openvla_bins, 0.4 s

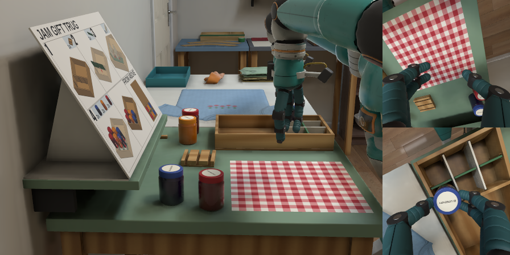R 283 -66 1367, 18 97 19, -43 25 -87, 39, tips 0 -28 144, 12 29 146, -12 28 146. L 192 4 964, 2 96 29, -45 27 -85, 58, tips 0 38 145, 12 -36 147, -12 -37 147. Base. Camera 427, -1 -96 -29

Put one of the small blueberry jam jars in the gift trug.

128 135 130 128 128 128 50 128 128 128 128 128 128 128 128 128 128 128 128 128 128 128 117 128 128 128 128 128 128 128 128 128 128 128 128
